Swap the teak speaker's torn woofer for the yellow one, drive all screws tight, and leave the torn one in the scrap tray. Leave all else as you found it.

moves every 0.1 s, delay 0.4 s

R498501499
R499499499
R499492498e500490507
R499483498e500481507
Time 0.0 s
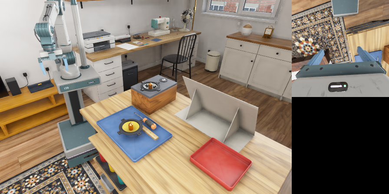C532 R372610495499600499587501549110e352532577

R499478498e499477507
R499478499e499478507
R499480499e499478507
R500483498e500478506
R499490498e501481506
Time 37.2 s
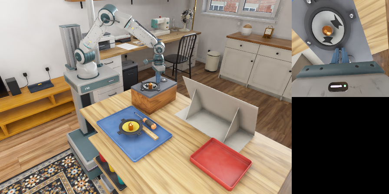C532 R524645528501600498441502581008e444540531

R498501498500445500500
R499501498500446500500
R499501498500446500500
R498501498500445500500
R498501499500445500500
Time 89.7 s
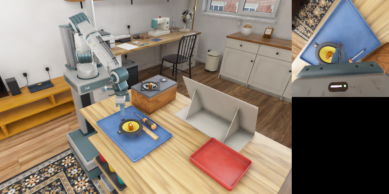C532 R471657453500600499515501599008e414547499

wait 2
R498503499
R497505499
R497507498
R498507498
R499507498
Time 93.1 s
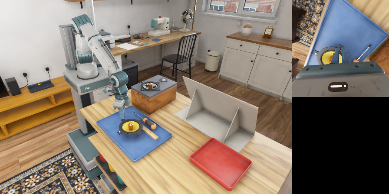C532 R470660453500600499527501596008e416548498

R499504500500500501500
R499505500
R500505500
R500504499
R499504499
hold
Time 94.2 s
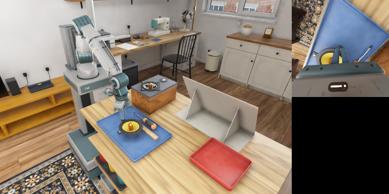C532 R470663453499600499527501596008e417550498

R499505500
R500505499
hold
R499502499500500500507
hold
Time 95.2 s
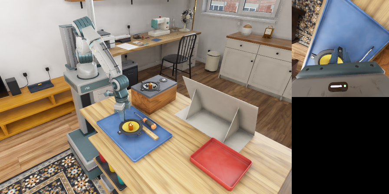C532 R470666453498600499527501596015e418551497

R500482500500502500500
R501473504500510500500
R504469507500520499500
R507466513501532500500
R508466519501541500500
R512468524500545500500
R513471527500546500500
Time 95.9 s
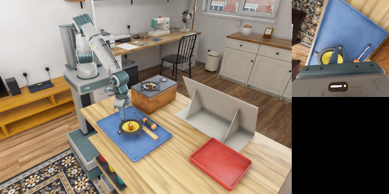C532 R471655455499600499541502591015e417545503

R516477530500546500500
R518483533501546500500
R519489536501546500500
R518494537500545500500
R518497537500545500500
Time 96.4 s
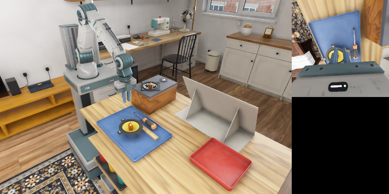C532 R477639467499600500592501539015e422533520

R518500535500546500500
R518502532500546500500
R516505530500546500500
R513508525500546500500e519504519
R511511520500546500500
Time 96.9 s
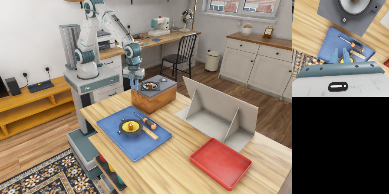C532 R488634488499600501589501455015e428529535

R508514513500546499500
R505516508500544499500
R501515503501536500500
R499513500501526500500
R499509498500514500500
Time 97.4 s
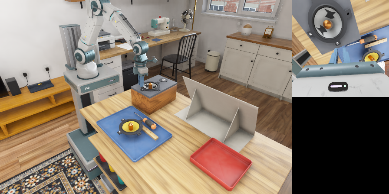C532 R497637502500600501522501402015e435529543

hold
hold
hold
hold
R499504500
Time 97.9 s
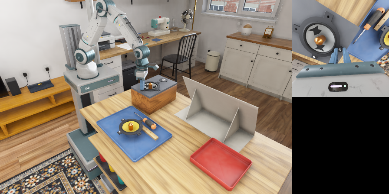C532 R498643504500600501472501404015e439531545

R498507500500496500500
R498506500500477500500
R499503499500456500485
R499501499500447500500
R499501499501445500500
R499501499501445500500
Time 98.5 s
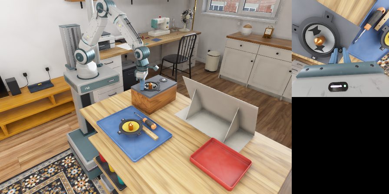C532 R498645504500600501480501402015e439532544

R499501500500445500500
R499501500500445500500
R499501500501445500500
R499501500501445500500e500505488
R499501500501445500500
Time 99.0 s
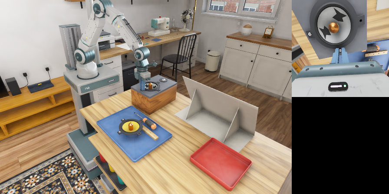C532 R497645504499600500579501438008e435531537

R499501500501446500500
R499501500501446500500
R499501500500445500500
R499501500500445500500
R499501500501445500500
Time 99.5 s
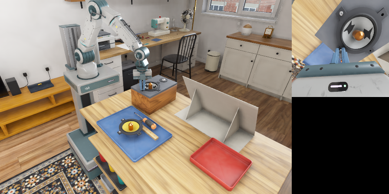C532 R497645504499600500596501527008e430532530

R499501500501445500500
R498501499500445500500
R498501499500446500500
R498501500500446500500e503511484
R499501500501445500500
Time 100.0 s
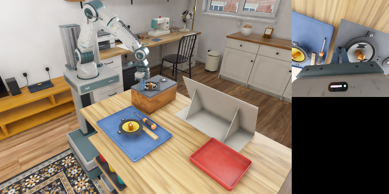C532 R498645503499600499525501597008e426534522

R499501500501445500500
R499502499500445500500
R499502500500445500500
R499502500501446500500
R499502500501446500500
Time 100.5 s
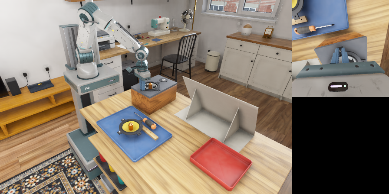C532 R498645503500600499422501563008e421538513

R499502500500445500500
R499502499500445500500
R499502499501449500500e507520484
R499502499501469500500
R499502499501493499514
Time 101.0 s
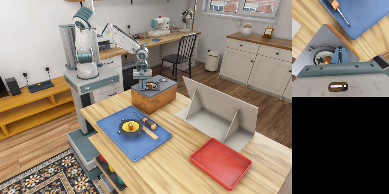C532 R498645504501600499407500464008e416543504

R499502499500521499507
R499502499500544500500
R500501500501554500500
R499501499500555500500
R499501498500555500500
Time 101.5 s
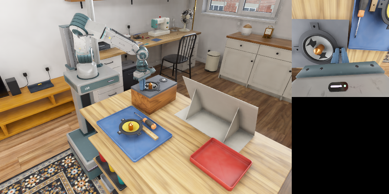C532 R498645504501600500424501435015e414547500

R499500499500555500500
R499500499500555500500e521494519
R499501499500555500500
R498501499500554500500
R499500499500554500500
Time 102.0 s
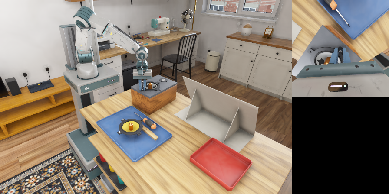C532 R498645504501600499402501522015e419539510

R499501499500555500500
R499501499500555500500
R498501499500554500500
R499500499500554500500
R499500499501555500500
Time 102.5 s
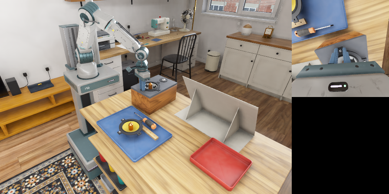C532 R498645503500600499470501595015e424535519

R499501499500555500500
R499501499500555500500
R498501500500554500500e516501515
R498501499500554500500
R499502498500555500500
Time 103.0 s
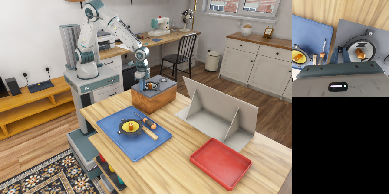C532 R497645503499600500567501574015e429532528

R500501499500555500500
R499501499500555499500
R499501499500555499500
R499501499500554500500
R499501499500554501500
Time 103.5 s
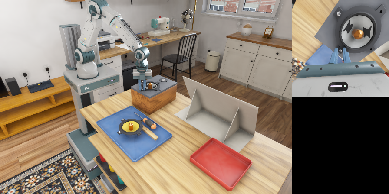C532 R497645504499600501598501479015e433531534

R499501499500555500500
R499501499500555500500
R499501499500551500500
R499501499500531500500
R498502499500511500500
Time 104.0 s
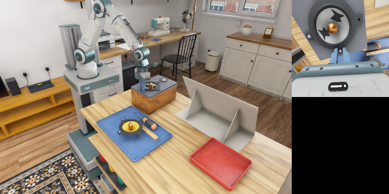C532 R498645504500600501521501402015e438531542

R498502499
hold
R500501499500495500493
R499501499500476500500
R499501499500456500500e500503493
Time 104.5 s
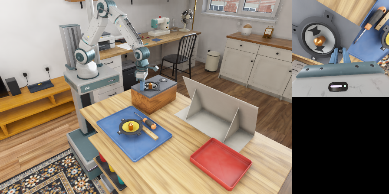C532 R498645504501600501472501404015e440532545

R499501500501447500500
R499501499501445500500
R499501499500445500497
R499501499500445500505
R499501499501445500500
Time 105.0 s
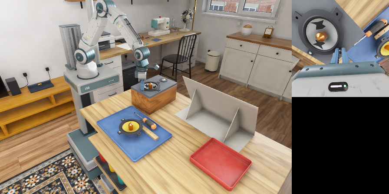C532 R498645504500600501517501401009e437532541

R499501499501445500500
R499501499501445500500
R499501499500445500500
R499501499500445500500
R499501499501446500500
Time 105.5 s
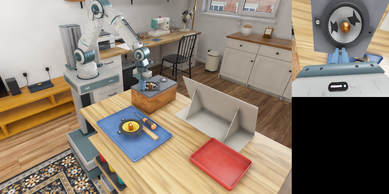C532 R497645504499600500597501476008e433532534

R499501500501446500500e502507487
R499501500500445500500
R500501500500445500500
R500501500501445500500
R500501500501445500500
